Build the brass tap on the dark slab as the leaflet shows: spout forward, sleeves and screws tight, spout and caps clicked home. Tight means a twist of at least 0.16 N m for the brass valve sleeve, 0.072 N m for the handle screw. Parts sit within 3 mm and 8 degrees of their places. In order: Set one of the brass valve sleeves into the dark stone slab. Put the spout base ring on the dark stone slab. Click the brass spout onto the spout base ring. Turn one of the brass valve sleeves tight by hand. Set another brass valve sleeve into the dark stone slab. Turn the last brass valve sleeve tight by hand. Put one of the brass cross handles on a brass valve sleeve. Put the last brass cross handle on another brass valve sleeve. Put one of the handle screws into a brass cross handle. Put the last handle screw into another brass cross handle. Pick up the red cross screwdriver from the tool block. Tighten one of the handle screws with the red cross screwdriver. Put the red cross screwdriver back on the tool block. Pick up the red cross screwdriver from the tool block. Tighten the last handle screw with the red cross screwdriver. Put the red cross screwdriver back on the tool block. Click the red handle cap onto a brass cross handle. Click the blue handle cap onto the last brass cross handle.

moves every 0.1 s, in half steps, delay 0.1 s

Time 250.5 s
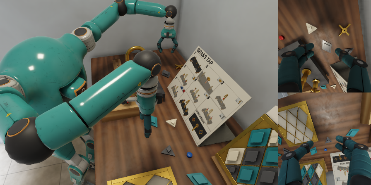C540 R502616346500600500496500600059t500461646i512537646m488537646e443574304 L546635512499600500597501475056t500537645i512464646m488464647e475574530

L558542512500488500500t500496500i500503500m500503500
L558544512500490500500t500499500i500502500m500502500
L554552512501490497500t500497500i500503500m500503500
L547558512501490497500t500501500i500501500m500501500e544530460
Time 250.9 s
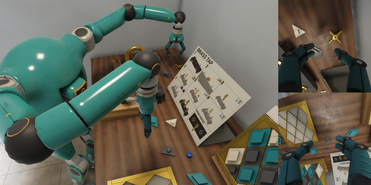C540 R502616346500600500496500600059t500461646i512537646m488537646e443574304 L558645515499600500599501483052t500535645i512466646m488465647e486580521

L536560509502494499500
L527556503502496499500t500501500i500499500
L517546502
L510536501
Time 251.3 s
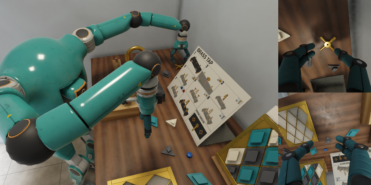C540 R502616346500600500496500600059t500461646i512537646m488537646e443574303 L566657516499600500599501488052t500535645i512466646m488466647e493587514

L504518500
hold
L500500500
hold
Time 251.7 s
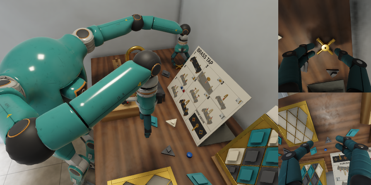C540 R502616346500600500496500600059t500461646i512537646m488537646e443574303 L567661516500600500599500488052t500535645i512466646m488466647e493589513

L500502500i500501500
L500508500
L499516498t500499500m500501500
L497518499
L498518501
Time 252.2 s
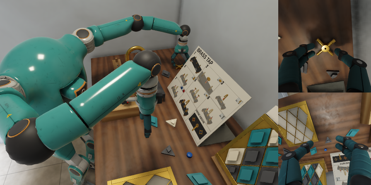C540 R502616346500600500496500600059t500461646i512537646m488537646e443574303 L566663516500600500599500488051t500535645i512466646m488466647e493590513

L499518503
L498516501
L498510501
L500504500
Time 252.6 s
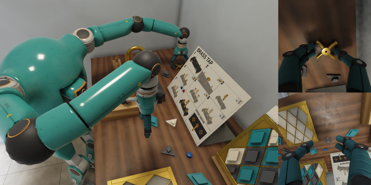C540 R502616346500600500496500600059t500461646i512537646m488537646e443574303 L566667516500600500599500488051t500534645i512467646m488467647e493591513

hold
Lt500495500i500505500m500505500
hold
Lt500495500i500505500m500505500
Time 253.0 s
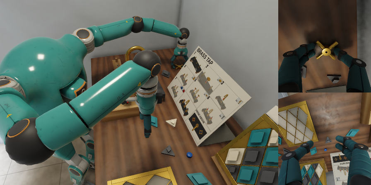C540 R502616346500600500496500600059t500461646i512537646m488537646e443574303 L566667517500600500599500488045t500531645i512470647m488469647e493591513

Lt500495500i500505500m500505500
Lt500495500i500505500m500506500
Lt500495500i500505500
Lt500495500i500505500m500506500
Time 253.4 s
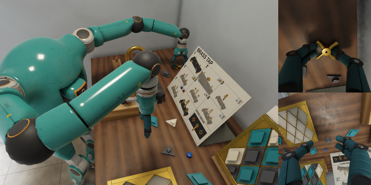C540 R502616346500600500496500600059t500461646i512537646m488537646e443574303 L566667516500600500599500488034t500526645i512475647m488474647e493591513

Lt500495500i500505500m500506500
Lt500500501i500505500
Lt500497499i500502499m500503499
Lt500491497i500506498m500507498
Lt500484494i500510496m500511496
Lt500483494i500512496m500512496
